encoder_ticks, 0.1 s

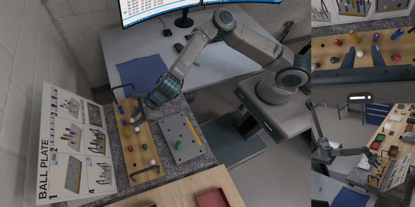R joints 51 68 80 89 83 -55 53, 755 -101 1020, 60 -8 -79, -13 -99 0, 36. Torso joints 549. Camera 793 221 1643, -20 -49 -85, -92 40 -2
2626,2820,2958,3058,2993,1421,2657,36,549

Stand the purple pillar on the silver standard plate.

2605,2850,2935,2978,2987,1433,2624,36,550
